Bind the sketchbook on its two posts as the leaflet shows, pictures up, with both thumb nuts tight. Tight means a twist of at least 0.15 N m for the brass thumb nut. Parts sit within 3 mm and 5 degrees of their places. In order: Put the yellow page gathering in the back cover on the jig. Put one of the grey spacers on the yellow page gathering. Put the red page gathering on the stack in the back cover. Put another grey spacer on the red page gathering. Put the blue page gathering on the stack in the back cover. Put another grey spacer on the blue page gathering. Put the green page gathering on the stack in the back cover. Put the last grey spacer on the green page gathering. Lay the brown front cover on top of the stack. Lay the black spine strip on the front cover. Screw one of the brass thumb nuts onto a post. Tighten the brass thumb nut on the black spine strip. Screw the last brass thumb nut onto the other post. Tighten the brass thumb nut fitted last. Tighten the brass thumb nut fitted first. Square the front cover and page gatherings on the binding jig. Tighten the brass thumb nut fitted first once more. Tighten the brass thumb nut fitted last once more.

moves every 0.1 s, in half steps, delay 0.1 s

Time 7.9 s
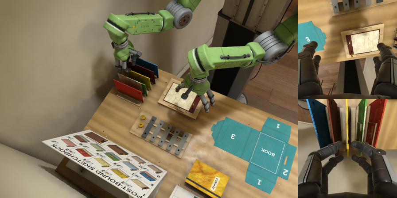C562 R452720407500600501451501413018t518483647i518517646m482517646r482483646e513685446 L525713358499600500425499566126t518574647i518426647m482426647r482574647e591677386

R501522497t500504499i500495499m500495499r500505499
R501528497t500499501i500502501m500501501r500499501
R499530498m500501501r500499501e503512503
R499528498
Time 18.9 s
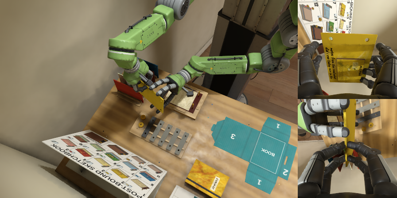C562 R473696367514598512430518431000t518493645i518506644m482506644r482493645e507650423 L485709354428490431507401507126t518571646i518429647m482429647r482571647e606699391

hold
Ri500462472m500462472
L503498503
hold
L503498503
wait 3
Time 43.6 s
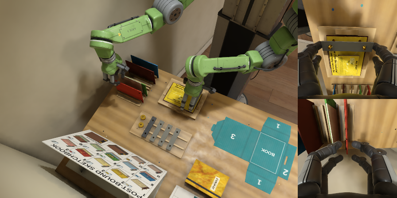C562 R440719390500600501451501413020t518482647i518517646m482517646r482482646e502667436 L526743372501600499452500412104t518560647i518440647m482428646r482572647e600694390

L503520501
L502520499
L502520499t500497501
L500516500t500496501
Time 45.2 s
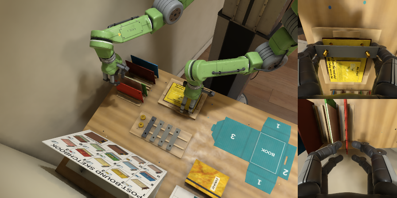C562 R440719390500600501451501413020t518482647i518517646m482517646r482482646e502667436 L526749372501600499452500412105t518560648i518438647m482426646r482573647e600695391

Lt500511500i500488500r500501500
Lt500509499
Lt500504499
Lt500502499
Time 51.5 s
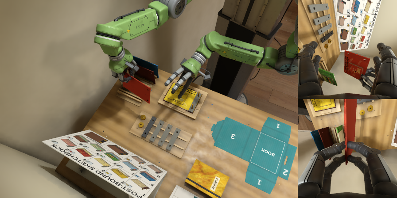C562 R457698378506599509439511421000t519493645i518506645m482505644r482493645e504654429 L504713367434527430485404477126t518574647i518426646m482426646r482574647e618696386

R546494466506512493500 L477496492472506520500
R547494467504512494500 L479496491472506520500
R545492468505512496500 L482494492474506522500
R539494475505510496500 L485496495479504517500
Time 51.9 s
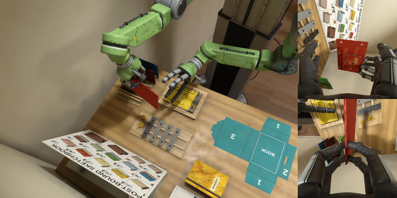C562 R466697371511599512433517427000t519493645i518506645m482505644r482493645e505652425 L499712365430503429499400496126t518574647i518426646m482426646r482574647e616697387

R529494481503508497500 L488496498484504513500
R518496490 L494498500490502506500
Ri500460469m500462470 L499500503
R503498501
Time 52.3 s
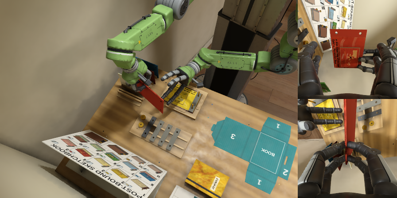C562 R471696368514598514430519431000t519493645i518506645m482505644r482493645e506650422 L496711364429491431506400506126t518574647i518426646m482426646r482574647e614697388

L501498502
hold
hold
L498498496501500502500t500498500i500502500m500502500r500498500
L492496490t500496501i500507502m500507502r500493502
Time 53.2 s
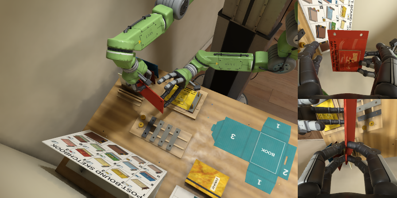C562 R471696368514598514430519431000t519493645i518506645m482505644r482493645e506650422 L492710360429491431507400506126t518572647i518429647m482429647r482572647e611698389

L474496474
L477496475501498502500
L482496482
Rt500531478i500460470m500462471r500542465 L488496488
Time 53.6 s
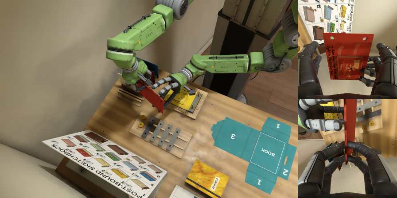C562 R471696368514598514430519431000t519493645i518506645m482505644r482493645e506650422 L487709354429490430508400506126t518572647i518428647m482428647r482572647e607698391

L496498495
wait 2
Lt500497500i500503500m500503500r500498500
Lt500495500i500505500m500505500r500496500
Lm500505500r500496500
Lt500497500i500504500m500505500r500496500
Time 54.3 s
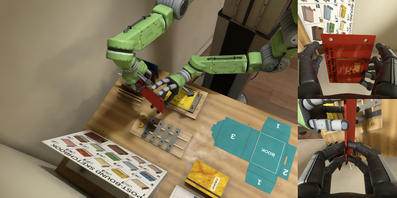C562 R471696368514598514430519431000t519493645i518506645m482506644r482494645e506650422 L486709353429490430508400506120t518568647i518432647m482432647r482569647e605698391

Lt500497500i500504500m500505500r500496500
Li500504500m500505500r500496500
Lt500497500i500504500m500504500r500496500
Lt500497500i500504500m500504500r500497500
Lt500497500i500504500m500505500r500497500
Lt500497500i500504500m500499500r500502500
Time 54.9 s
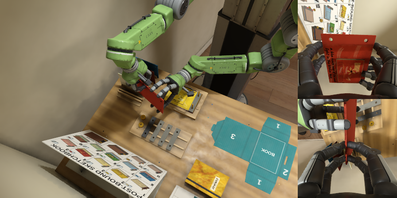C562 R471696368514598514430519431000t519493645i518506645m482506644r482494645e506650422 L486709353429490430508400506107t518563647i518439647m482440647r482562647e605698391

Lt500499500i500502500m500503500r500497500
Lt500493501i500511501m500513501r500488501
Lt500487502i500520502m500522502r500479502
Lt500484501i500523501m500524501r500477502
hold
Rt500524485i500469480m500470481r500534475 Li500521501
Rt500509496i500488495m500489495r500513494 Lt500486502
Rt500499500i500500501m500501500r500499500
Rt500499500i500501500r500499500
Rt500499500i500502500m500502500r500498500
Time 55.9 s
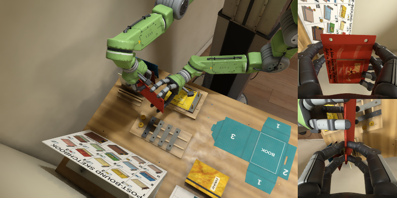C562 R471696368514598514430519431001t519490646i518507646m482507645r482492646e506649422 L486709353429490430508400506103t518561647i518442647m482442647r482561647e605698391

Rt500499499i500502499m500502500r500498499
Rt500495499i500506500m500506500r500494500
Rt500492500i500508501m500508501r500492501
Ri500507501m500508501r500493501
Rt500497501i500505501
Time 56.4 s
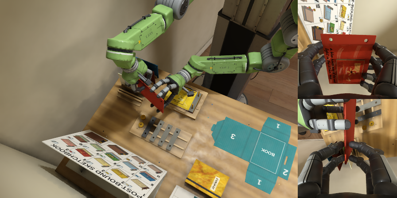C562 R471696368514598514430519431012t519485646i518513645m482512645r482487646e506650423 L486709353429491430508400506103t518561647i518442647m482442647r482561647e605698391

Rm500503501
Rr500499500
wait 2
R501498502 L504500498
R500498504 L507504495
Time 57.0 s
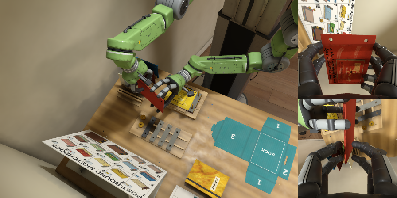C562 R471696368514598514430519431020t519482647i518517646m482518646r482482646e506650422 L486709353429490430508400506103t518561647i518442647m482442647r482561647e605698391

R495498509 L513512490
R492498512 L520518485
R491498515 L523520488505500496500
R491498519501498502500 L524516494511498491500
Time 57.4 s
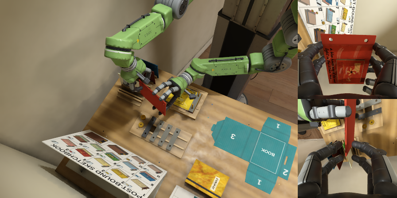C562 R470696369514598513430519431020t519482647i518517646m482518646r482482646e506649423 L488712351429491430508400505103t518561647i518442647m482442647r482561647e607698391

R492502527499496503500 L524508505520496485500
R492504534497494503500 L525504513525496481500
R493506535495492504500 L525502518526496480500
R493506535497492503500 L524504520526494480500
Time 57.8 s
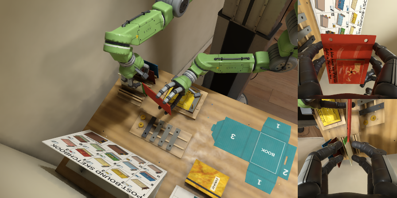C562 R467697375512599512432517428020t519482647i518517646m482518646r482482646e507650427 L493715352431509428497400491103t518561647i518442647m482442647r482561647e612697390

R491508536496492502500 L522504517526494478500
R490508534496492502500 L521504515526496478500
R490506534497492503500 L521504515526496480500
R490504534497492503500e510520524 L524504516526494480500
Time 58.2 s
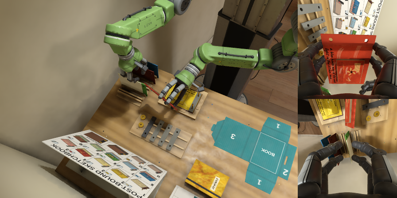C562 R465699382509599510436514424020t519482647i518517646m482518646r482482646e509653432 L498717355436532430483405473103t518561647i518442647m482442647r482561647e614696390

R493506535497492503500 L524504516526494480500
R494508537497492503500 L523506514528496478500
R492506538497492503500 L522504512526496478500
R489506537495494504500e509524522 L523504514526494480500
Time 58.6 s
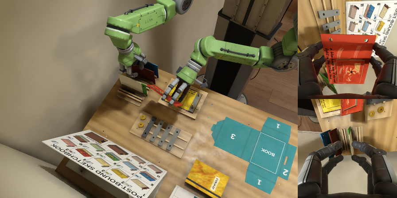C562 R463700389506599508440510420020t519482647i518517646m482518646r482482646e511657438 L502719358445553436471416455103t518561647i518442647m482442647r482561647e613696390

R490506534495494504500 L523504514526494480500
R491508536497492503500 L521504513528494478500
R490504534497492503500 L519504514526494478500
R491506536497492503500 L519508514526494478500
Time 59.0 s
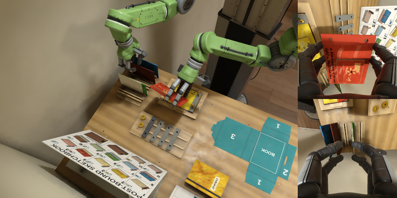C562 R461701396504600505444506417020t519482647i518517646m482518646r482482646e514661442 L507720361456572446462430439103t518561647i518442647m482442647r482561647e610696391

R491506536497492503500 L519506514526494480500
R492506538497492503500e510520518 L521504513528496480500
R491508536497494503500 L523506514528496478500
R492510534497494503500 L523506514526494478500
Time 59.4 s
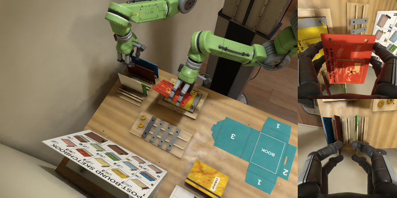C562 R458703403501600502449502414020t519482647i518517646m482518646r482482646e516664446 L511722365469586460455449427103t518561647i518442647m482442647r482561647e604695391

R498516531 L521506515526494478500
R504522531500498500500 L521506515526494478500
R508522529 L522506517526496478500
R509520527 L522506517526496480500
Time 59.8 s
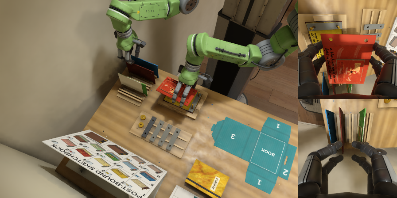C562 R458707409500600501451501413020t519482647i518517646m482518646r482482646e519668449 L516724368483596475452470417103t518561647i518442647m482442647r482561647e598693391

R509520527 L523506514526496480500
R510524528 L520506511526494480500
R510524530 L519514509521496483500
R510522530 L517526510513498490500
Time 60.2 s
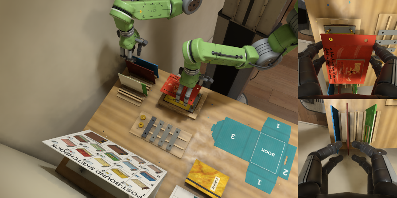C562 R459711414500600501451501413020t519482647i518517646m482518646r482482646e522671452 L520726371497600493452493412103t518561647i518442647m482442647r482561647e593690389

R510522530e518522512 L513536510507498495500e509504501
R510522528 L508538510
R508520529 L508538508
R507518527 L508536508
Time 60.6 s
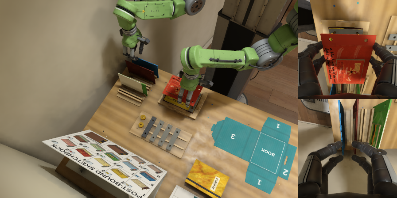C562 R461716420500600501451501413020t519482647i518517646m482518646r482482646e526675455 L522733373501600498453499412103t518561647i518442647m482442647r482561647e594691389

R507514521 L505528507
R505510513 L504518505
R503498501 L503500501500500500500
hold
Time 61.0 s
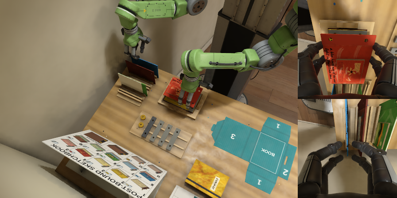C562 R461719424500600501451501413020t519482647i518517646m482518646r482482646e529677456 L523739374501600498453499412103t518561647i518442647m482442647r482561647e596693390

R501496497
hold
hold
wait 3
L503502501
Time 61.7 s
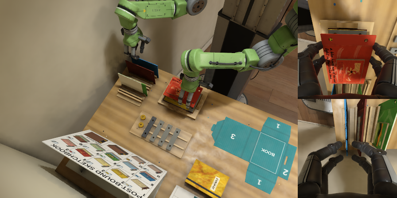C562 R461718423500600501451501413020t519482647i518517646m482518646r482482646e528677456 L523738374502600498453499412103t518561647i518442647m482442647r482561647e596693390

L503504501499500503500
L503504503
L503504501499502503500
L503506501
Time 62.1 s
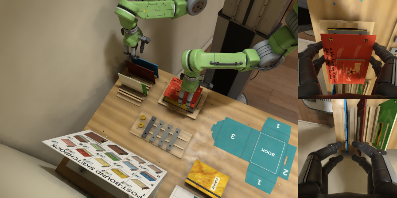C562 R461718423500600501451501413020t519482647i518517646m482518646r482482646e528677456 L523739374500600497453498412103t518561647i518442647m482442647r482561647e596693390

L502508499
L502508499
L502508499
hold
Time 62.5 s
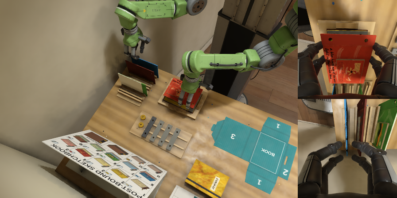C562 R461718423500600501451501413020t519482647i518517646m482518646r482482646e528677456 L523740374500600497452498412103t518561647i518442647m482442647r482560647e597693390

L503502501
L503502501
hold
hold
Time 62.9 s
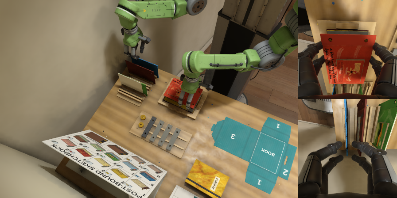C562 R461718423500600501451501413020t519482647i518517646m482518646r482482646e528677456 L523741374500600497452497412103t518561647i518442647m482442647r482560647e597694390

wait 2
L500500500
L501502502
L501504502
L501510502
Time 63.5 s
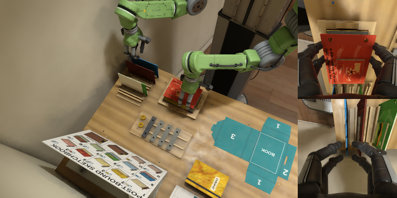C562 R461718423500600501451501413020t519482647i518517646m482518646r482482646e528677456 L523741374500600497452497412102t518561647i518442647m482442647r482560647e597694390

L501516502
L501520502499500503500
L503520501
L504520500
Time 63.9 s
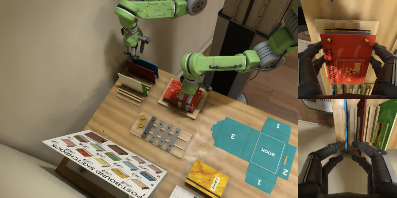C562 R461718423500600501451501413020t519482647i518517646m482518646r482482646e528677456 L523745375500600497452497412102t518561647i518442647m482442647r482560647e598694390

L504520500
L503516501
L503508501
hold
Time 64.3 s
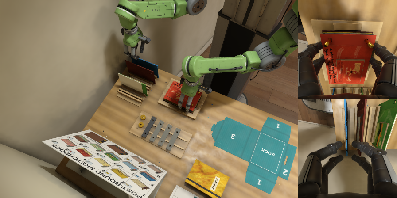C562 R461718423500600501451501413020t519482647i518517646m482518646r482482646e528677456 L523749375499600497452497412102t518561647i518442647m482442647r482560647e599695390

L503500501
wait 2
Lt500489501i500515501m500517501r500484501
Lt500496501i500505501m500506501r500495501
Lt500501500i500499500m500499500r500501500
Lt500501500i500499500m500499500r500501500
Lt500501500i500498500m500499500r500501500
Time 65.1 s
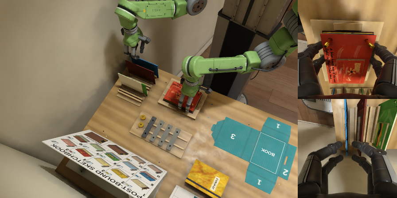C562 R461718423500600501451501413020t519482647i518517646m482518646r482482646e528677456 L523749375499600497452497412105t518562647i518441647m482441647r482562647e599695390

Lt500502500i500498500m500498500r500502500
Lt500505500i500494500m500493500r500505500
Lt500509500i500489500m500487500r500510500
Lt500507500m500490500r500508500
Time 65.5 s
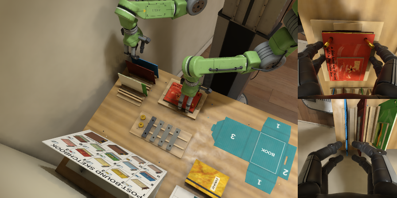C562 R461718423500600501451501413020t519482647i518517646m482518646r482482646e528677456 L523749375499600497452497412112t518566647i518438647m482437647r482565647e599695390

Lt500503500r500503500
hold
Lm500501500
hold
hold
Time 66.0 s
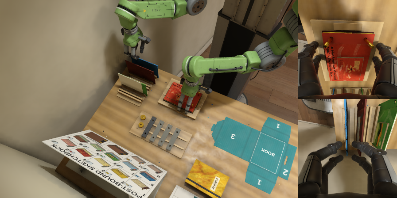C562 R461718423500600501451501413020t519482647i518517646m482518646r482482646e528677456 L523749375499600497452497412126t518572647i518428647m482428647r482572647e599695390

L503490501
L500478500502500499500
L501460502
L499448498502500499500
L492446486502500499500
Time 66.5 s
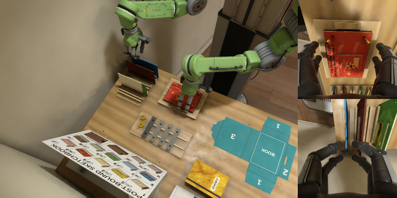C562 R461718423500600501451501413020t519482647i518517646m482518646r482482646e528677456 L523745375499600497452497412126t518572647i518428647m482428646r482572647e598695390

L482450466504500498500
L471464447
L465478430500500500500
L461492421
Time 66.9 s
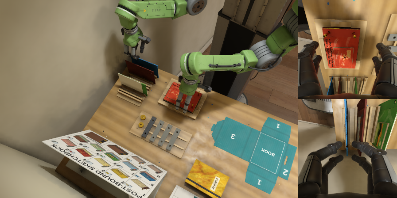C562 R461718424500600501451501413020t519482647i518517646m482518646r482482646e528677456 L520735369500600499452499412126t518572647i518428647m482428646r482572647e592692388

L463498420
L460496419
L458494420
L459502426
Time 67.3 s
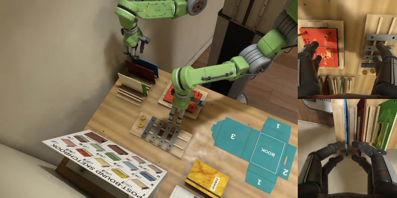C562 R461718423500600501451501413020t519482647i518517646m482518646r482482646e529677456 L511734352500600500452500412126t518572647i518428647m482428646r482572647e580689381

L461516432
L463532433
L467544436
L472550449
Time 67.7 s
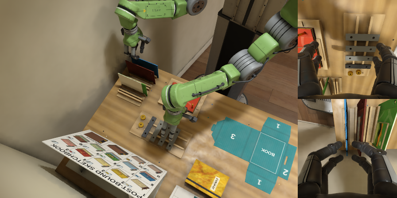C562 R461718423500600501451501413020t519482647i518517646m482518646r482482646e529677456 L503737337501600500452500412126t518572647i518428647m482428646r482572647e570686373

L479546461
L490534480
L498520494
L502510504
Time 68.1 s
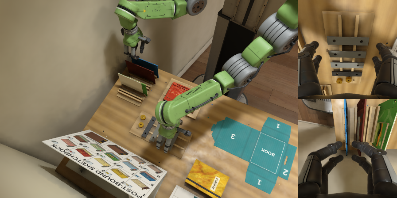C562 R461718423500600501451501413020t519482647i518517646m482518646r482482646e529677456 L498746328501600500452500412126t518572647i518428647m482428646r482572647e564683368

hold
hold
hold
L503510501
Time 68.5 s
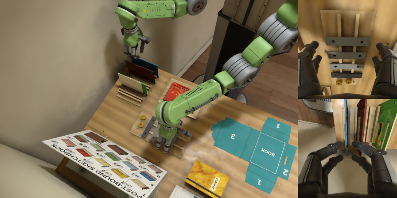C562 R461718424500600501451501413020t519482647i518517646m482518646r482482646e529677456 L498748329500600499452499412126t518572647i518428647m482428646r482572647e564684368

L504520500
L504524500
L504520500
L504512500
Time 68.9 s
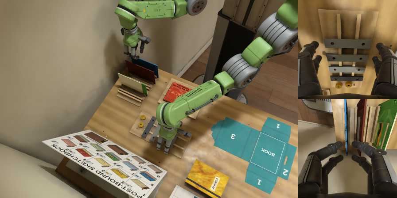C562 R461718423500600501451501413020t519482647i518517646m482518646r482482646e529677456 L498751329500600499452499412126t518572647i518428647m482428646r482572647e565684368

hold
L503500501
hold
Lt500504498i500499499
Lt500501499i500503501
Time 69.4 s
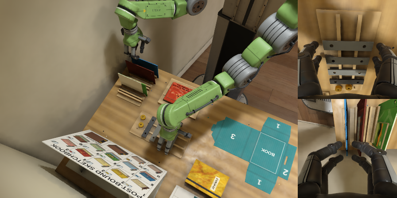C562 R461718423500600501451501413020t519482647i518517646m482518646r482482646e529677456 L499753329500600499452499412126t518572647i518428647m482428646r482572647e565685368

hold
Lt500498501i500504501
Lt500497501
Li500502500
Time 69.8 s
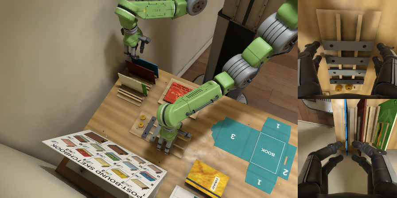C562 R461718423500600501451501413020t519482647i518517646m482518646r482482646e529677456 L499753329500600499452499412124t518572646i518432648m482428646r482572647e565685368

Lt500499500i500502500
Lt500499500i500502500
Lt500499500i500503500
Lt500498500i500503500
Lt500498500i500503500
Lt500498500i500503500
Lt500497501i500503500
Lt500497501i500503500
L503496501i500503500
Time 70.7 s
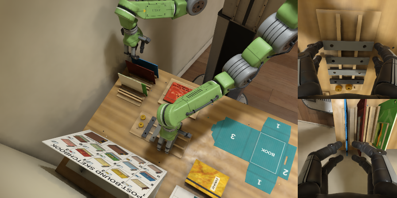C562 R461718423500600501451501413020t519482647i518517646m482518646r482482646e529677456 L499753329500600499452499412111t518567647i518440648m482428646r482572647e565685368

Li500503500
L503492501t500499500i500503500
L505488502i500503500
L503482503t500501499i500504500
